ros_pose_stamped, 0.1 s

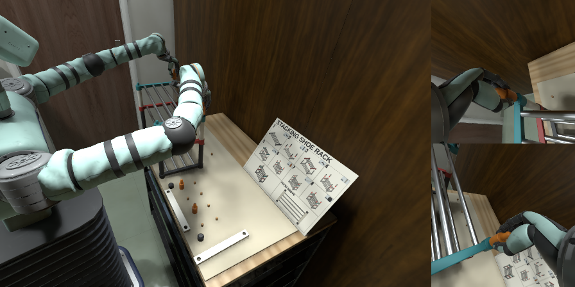R 630 -36 336, 3 6 -100, 94 34 5, 14, tips 12 25 104, 20 51 106, 5 51 105. L 716 347 337, 3 1 -100, -94 -34 -3, 13, tips 13 -25 104, 21 -52 105, 5 -50 105. Base. Camera 130 -703 783, 53 60 -60, 78 -62 7
right_pose: {position: {x: 0.6298, y: -0.0365, z: 0.3360}, orientation: {x: -0.572, y: -0.820, z: -0.032, w: 0.004}}
right_gripper: {position: 0.0136}
right_thumb: {thumb_x: 0.0120, thumb_y: 0.0248, thumb_z: 0.1041}
right_index: {index_x: 0.0197, index_y: 0.0514, index_z: 0.1058}
right_middle: {middle_x: 0.0049, middle_y: 0.0508, middle_z: 0.1052}
left_pose: {position: {x: 0.7161, y: 0.3467, z: 0.3368}, orientation: {x: -0.819, y: 0.573, z: -0.009, w: 0.014}}
left_gripper: {position: 0.0130}
left_thumb: {thumb_x: 0.0127, thumb_y: -0.0251, thumb_z: 0.1040}
left_index: {index_x: 0.0209, index_y: -0.0519, index_z: 0.1054}
left_middle: {middle_x: 0.0046, middle_y: -0.0496, middle_z: 0.1047}
base: {forward: 0.0000, left: 0.0000, turn_left: 0.000}

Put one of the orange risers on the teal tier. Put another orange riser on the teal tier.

right_pose: {position: {x: 0.6297, y: -0.0364, z: 0.3263}, orientation: {x: -0.572, y: -0.820, z: -0.032, w: 0.003}}
right_gripper: {position: 0.0003}
right_thumb: {thumb_x: 0.0136, thumb_y: 0.0459, thumb_z: 0.0961}
right_index: {index_x: 0.0172, index_y: 0.0373, index_z: 0.1006}
right_middle: {middle_x: 0.0046, middle_y: 0.0408, middle_z: 0.1001}
left_pose: {position: {x: 0.7163, y: 0.3479, z: 0.3268}, orientation: {x: -0.819, y: 0.574, z: -0.009, w: 0.013}}
left_gripper: {position: 0.0000}
left_thumb: {thumb_x: 0.0159, thumb_y: -0.0461, thumb_z: 0.0960}
left_index: {index_x: 0.0179, index_y: -0.0380, index_z: 0.0998}
left_middle: {middle_x: 0.0045, middle_y: -0.0417, middle_z: 0.1009}
base: {forward: 0.0001, left: 0.0000, turn_left: 0.000}
